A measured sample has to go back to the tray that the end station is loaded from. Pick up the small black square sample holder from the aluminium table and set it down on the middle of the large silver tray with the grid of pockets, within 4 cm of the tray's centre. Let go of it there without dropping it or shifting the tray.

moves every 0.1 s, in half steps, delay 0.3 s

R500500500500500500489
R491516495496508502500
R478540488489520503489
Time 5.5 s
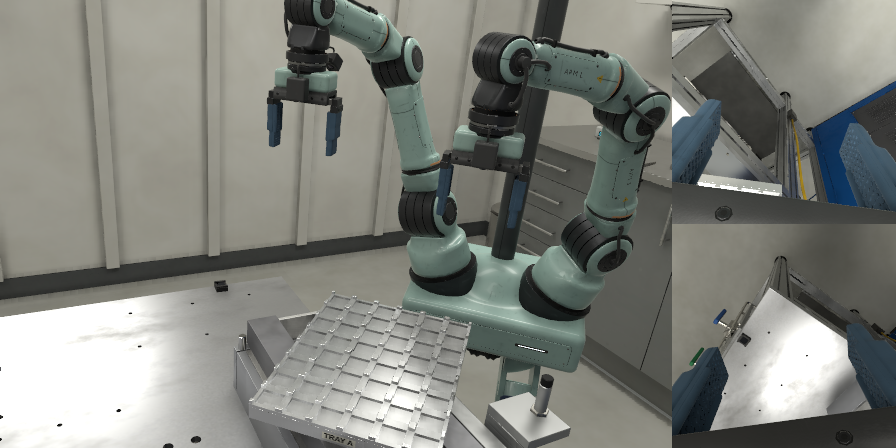C522 R490563489500600500595500468094e533529546 L559574450500600500595500468094e624533483

R464570480482534508500
R451594474475546512489
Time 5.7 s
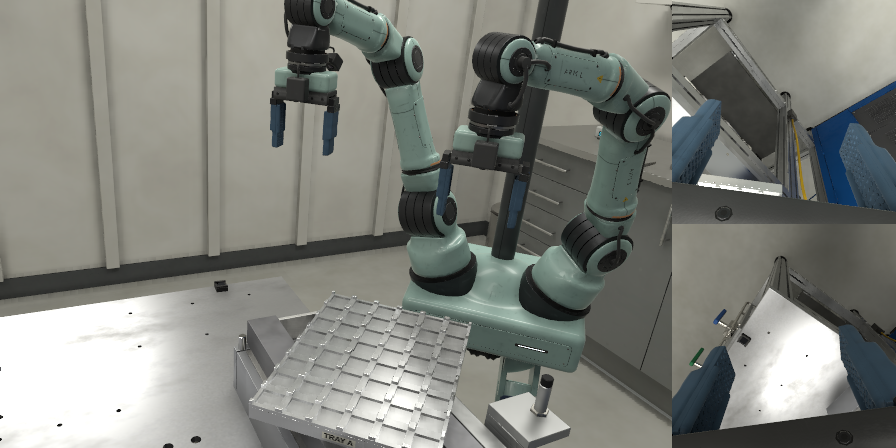C522 R490563489500600500595500468083e533529546 L559574450500600500595500468094e624533483

R439612469472554518500
R431622466470560521489
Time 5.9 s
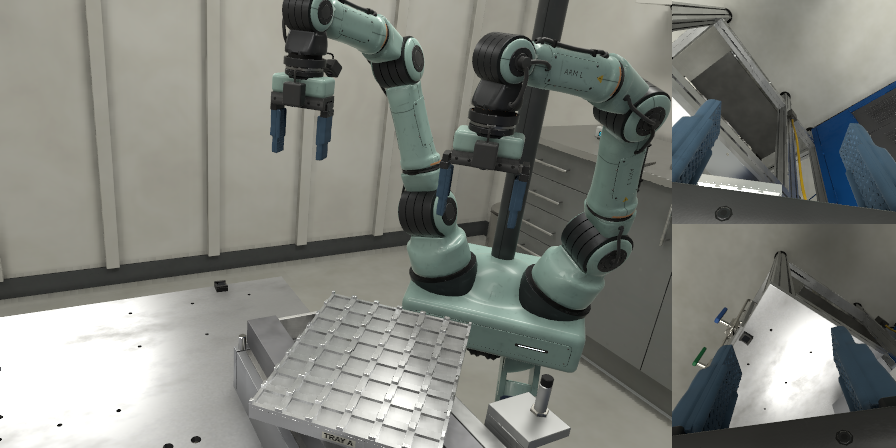C522 R488566488499600497593500462072e533529546 L559574450500600500595500468094e624533483

R426626465469564525500
R423628465470566530497
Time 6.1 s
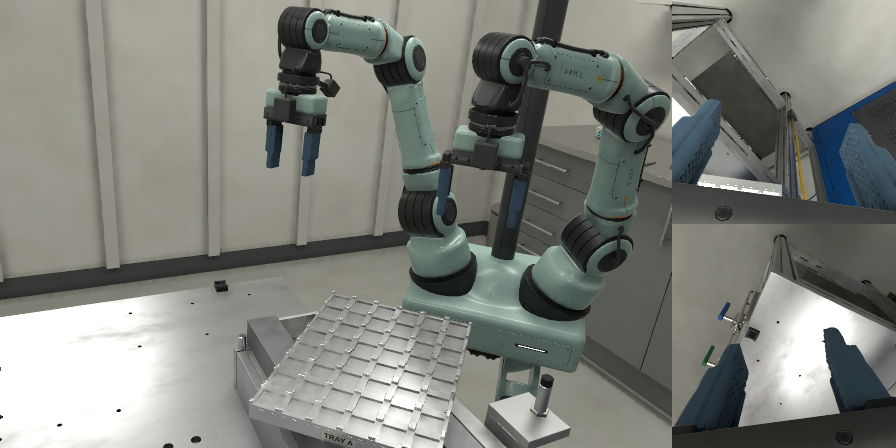C522 R484574486494599491587500450061e534528548 L559574450500600500595500468094e624533483

R426622468474562531500
R434614472479558529500
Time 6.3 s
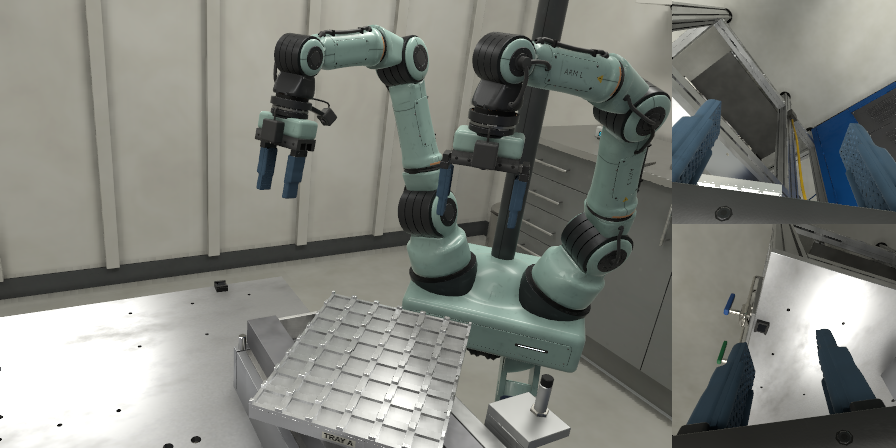C522 R479584483486598484577501436050e536528549 L559574450500600500595500468094e624533483

R444598476483548525500
R455580481485534519500
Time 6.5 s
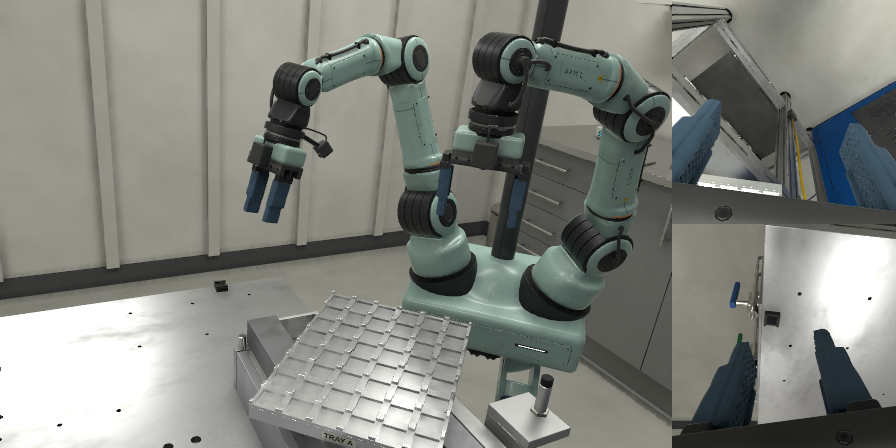C522 R472595480475595480564501423047e536528548 L559574450500600500595500468094e624533483

R470556486491520513500
hold
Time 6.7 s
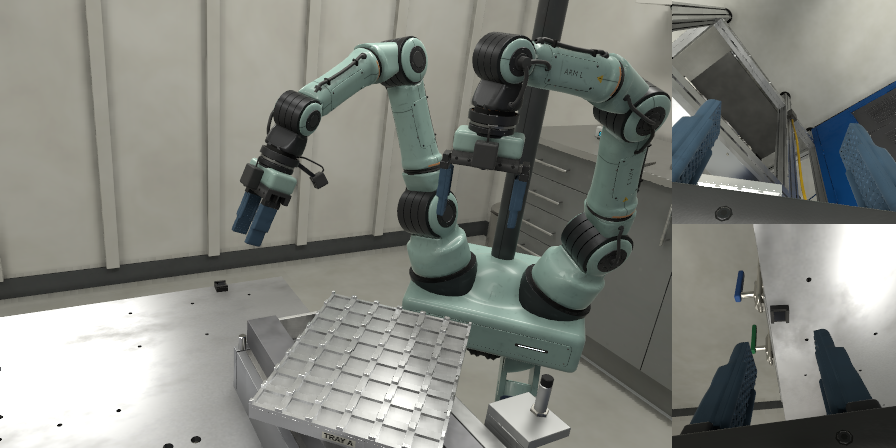C522 R467604478464591480550501414047e534528546 L559574450500600500595500468094e624533483

hold
hold
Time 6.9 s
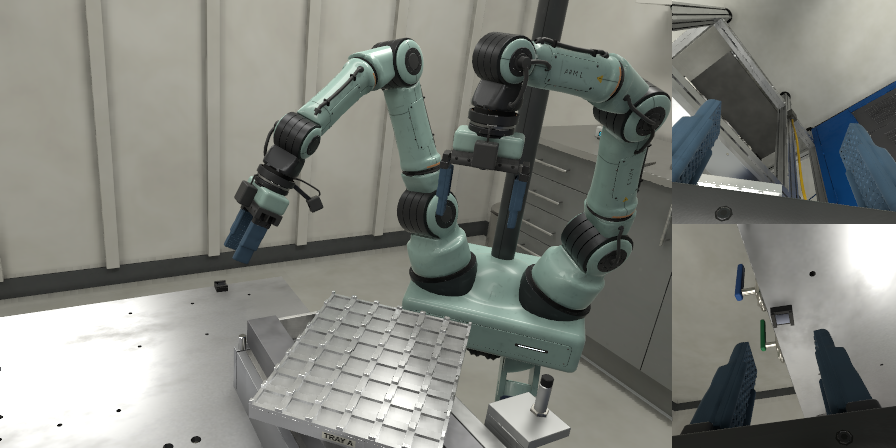C522 R463610477458589481542500409047e532529543 L559574450500600500595500468094e624533483

hold
R497504500
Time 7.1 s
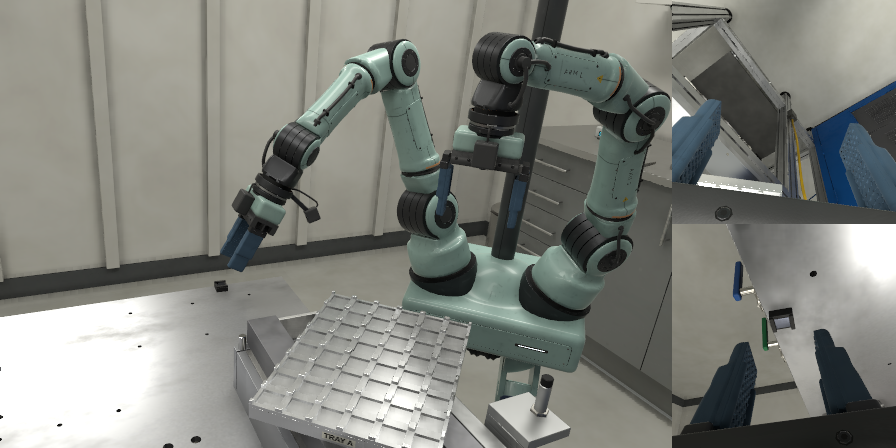C522 R462613476456588481540500408047e530530541 L559574450500600500595500468094e624533483

R487522496500502500500
R476542494
R471550490
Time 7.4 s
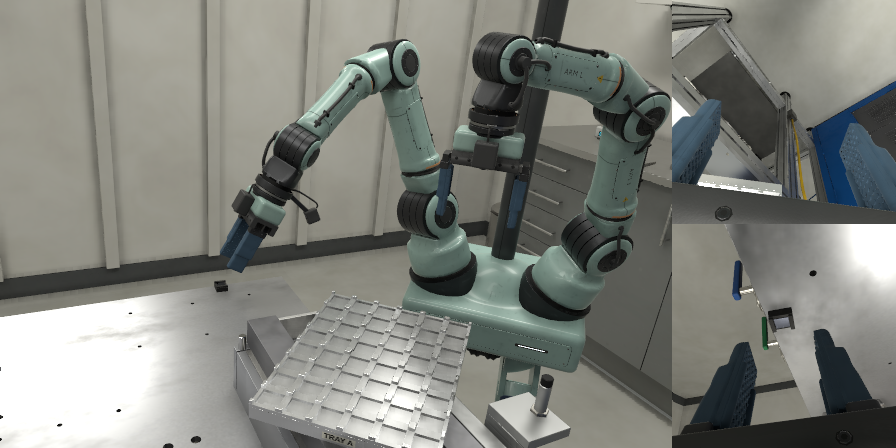C522 R462613476455587481540500408047e530530541 L559574450500600500595500468094e624533483

R473544491500502500500
R483530492
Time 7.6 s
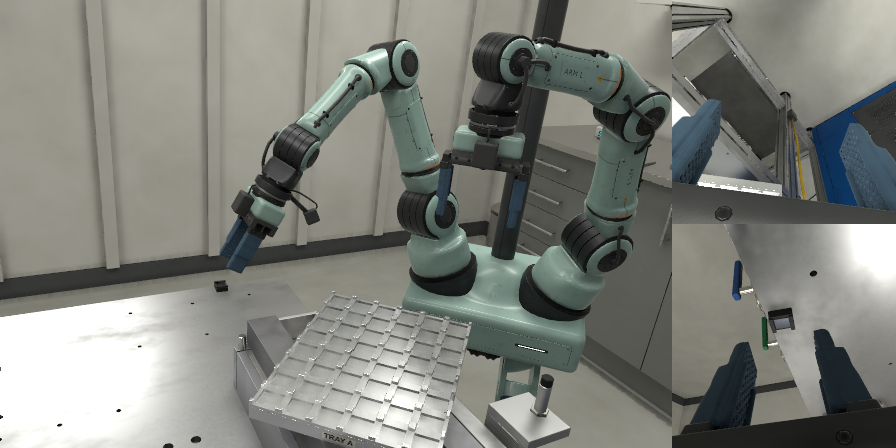C522 R461613476455587481539500408047e530530541 L559574450500600500595500468094e624533483

R490520496
R494512497
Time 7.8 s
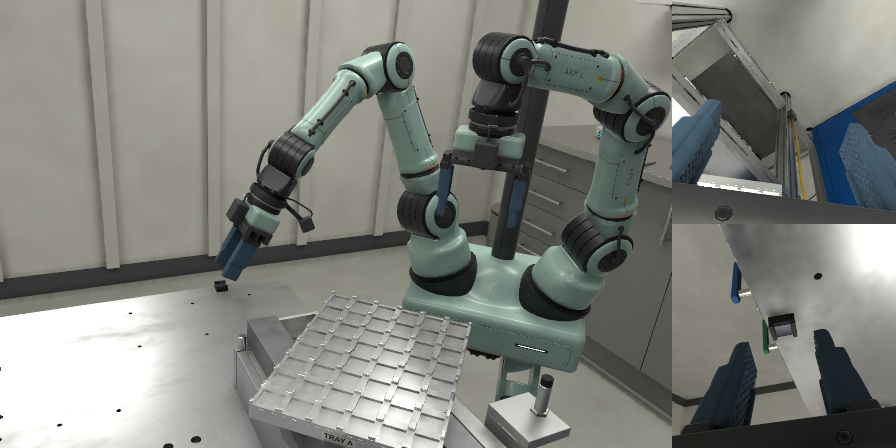C522 R459618475455588481539500408047e527531538 L559574450500600500595500468094e624533483

hold
hold
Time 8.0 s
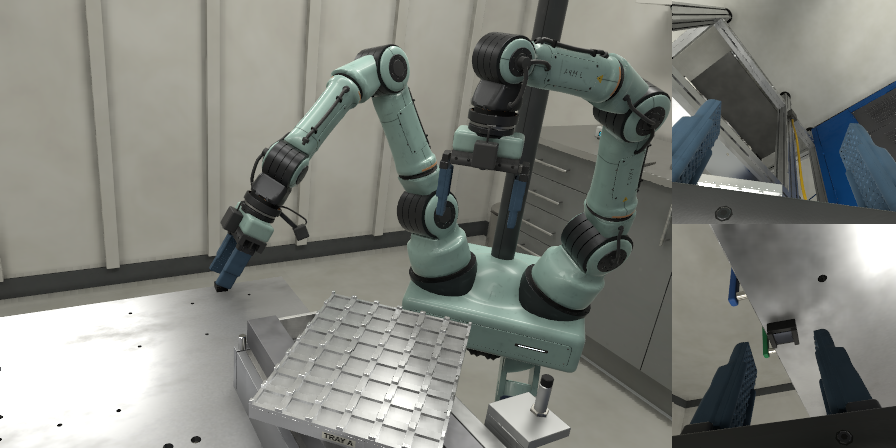C522 R457621475455588481538500408047e524533537 L559574450500600500595500468094e624533483

hold
R500500500500500500460
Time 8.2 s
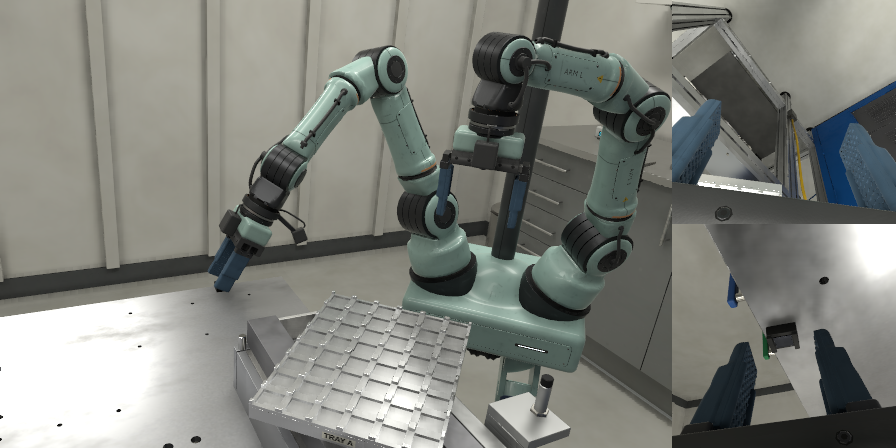C522 R457622474455587481538500408047e523533536 L559574450500600500595500468094e624533483

R500500500500500500460
R500500500500500500471
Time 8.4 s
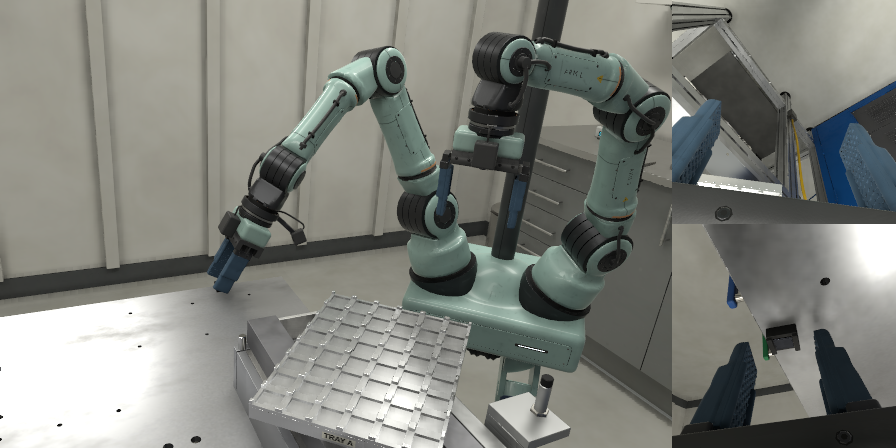C522 R456622474455587481538500408047e523533536 L559574450500600500595500468094e624533483

hold
hold
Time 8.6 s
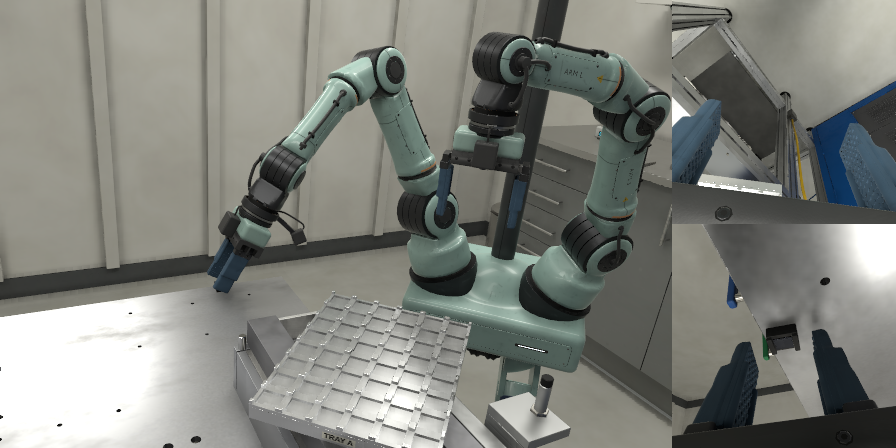C522 R456622474455587481538500408029e523533536 L559574450500600500595500468094e624533483

hold
R501478499500498500500
R504454496500496500500
R509422484500490500500
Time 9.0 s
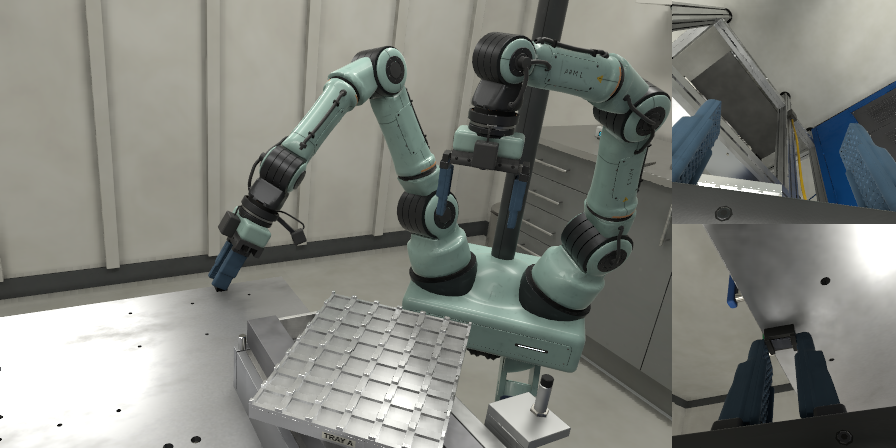C522 R456622474455587481538500408021e523533536 L559574450500600500595500468094e624533483

R519402471500482500500
R533394452500476500500
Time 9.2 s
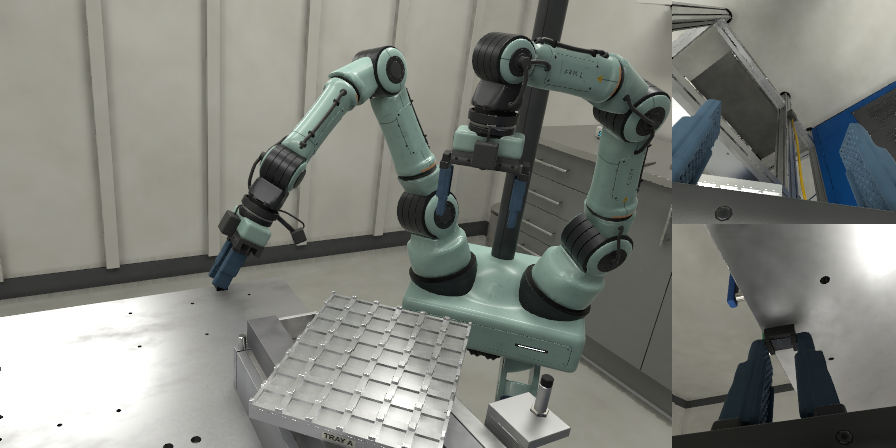C522 R456621474455587481538500408021e523533536 L559574450500600500595500468094e624533483

R547396437500472500500
R560406420500470500500
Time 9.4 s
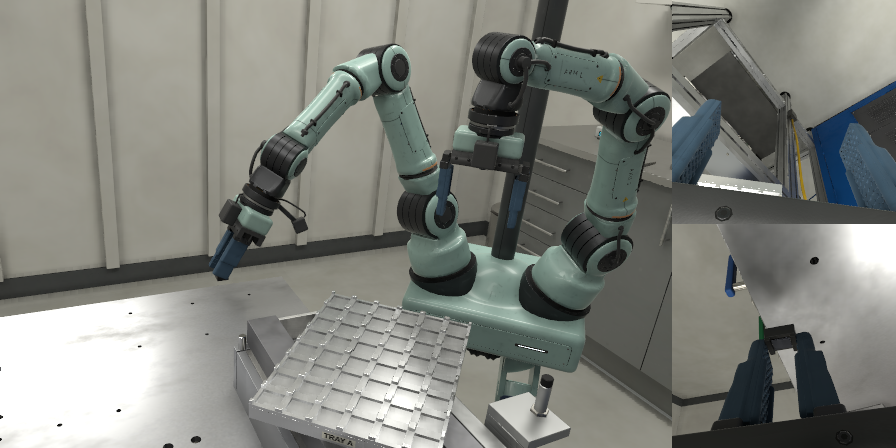C522 R457615473456587480541500409021e525532537 L559574450500600500595500468094e624533483

R568418408500470500500
R573430396500470500500
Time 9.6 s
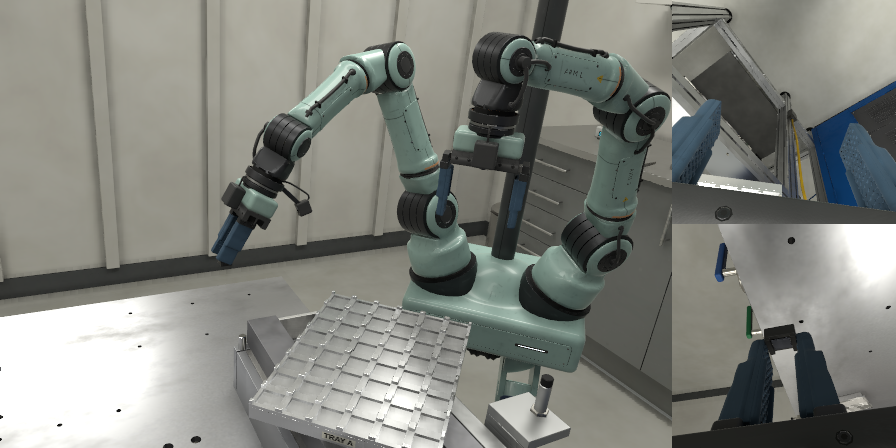C522 R460606469457587477547500412021e528531539 L559574450500600500595500468094e624533483

R575442392500470500500
R577450389500470500500
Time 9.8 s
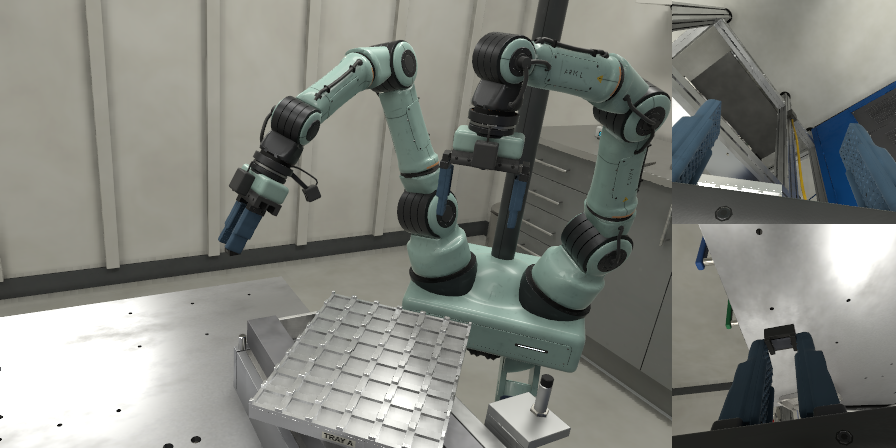C522 R465598463459587474555500416021e529530539 L559574450500600500595500468094e624533483

R577458389500470500500
R580464389500470500500
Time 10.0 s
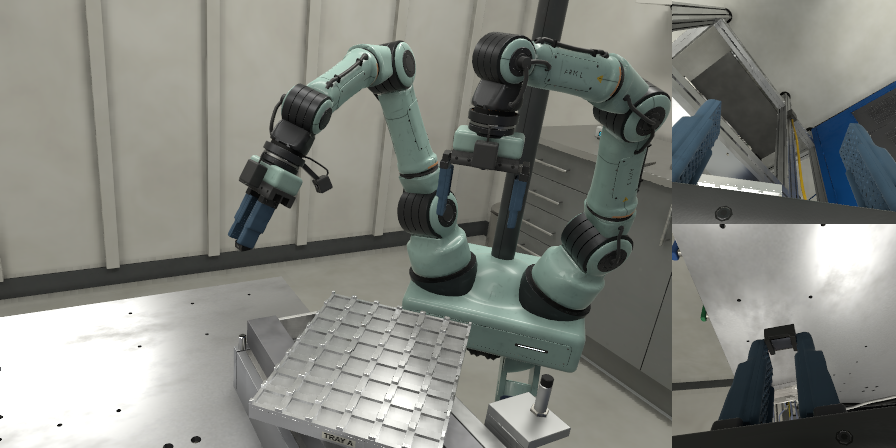C522 R471592454462587470561500421021e528531538 L559574450500600500595500468094e624533483

R581472387500470500500
R584478385500470500500
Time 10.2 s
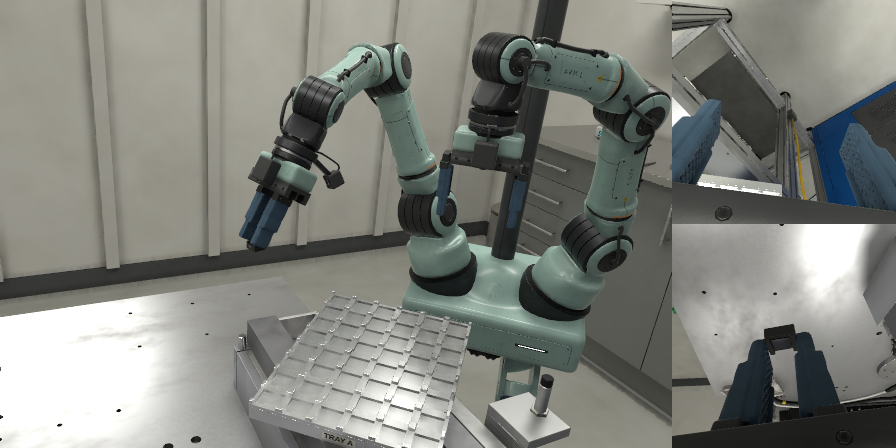C522 R477588445464588467568500427021e526532535 L559574450500600500595500468094e624533483

R584482382500470500500
R584488382500470500500
